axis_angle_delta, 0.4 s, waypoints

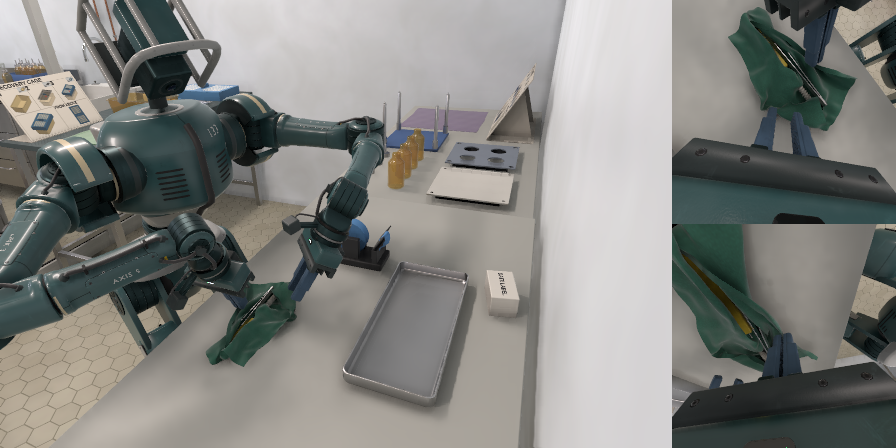R 339 -98 910, -10 37 -92, -96 -26 0, 2. L 427 -24 931, -31 -42 -85, -82 57 2, 21. Base. Camera 933 -485 1440, -57 67 -48, 77 63 -5

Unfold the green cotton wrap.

right position: 0.0 0.0 0.0; rotation: -0.06 0.26 0.96 0.1; gripper: 0.3
left position: -1.1 0.1 0.2; rotation: 0.04 -0.03 1.00 11.1
